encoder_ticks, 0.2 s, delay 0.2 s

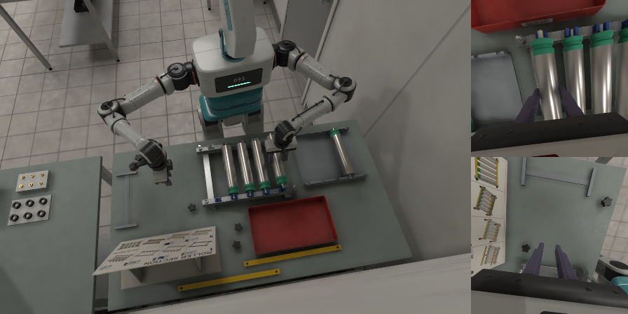R joints 88 72 -75 104 -87 104 -51, 420 -390 1018, -1 0 -100, -99 11 1, 30. L joints 97 31 -98 105 95 -85 67, 429 102 952, 0 1 -100, -11 -99 -1, 49. Torso joints 380. Base. Camera 914 -221 2127, -42 11 -90, 27 96 -1
3054,2865,1196,3233,1059,3228,1466,30,3155,2396,938,3240,3130,1080,2813,49,380,0,0,2048

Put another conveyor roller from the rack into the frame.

3054,2866,1196,3234,1059,3227,1465,30,3139,2394,931,3238,3113,1094,2813,39,380,0,0,2048
